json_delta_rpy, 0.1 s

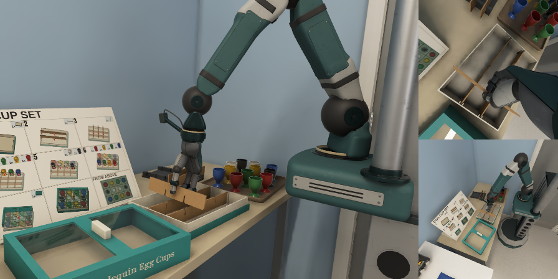R 403 257 81, 13 62 -77, -9 -77 -63, 0, tips 18 50 120, 22 60 106, 5 64 109. Base. Camera -95 908 354, 52 -84 -16, -84 -53 6

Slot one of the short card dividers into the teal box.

{"arm": {"position": {"x": -0.8, "y": 0.3, "z": -1.2}, "rotation": {"roll": -0.9, "pitch": 1.7, "yaw": -0.1}}}
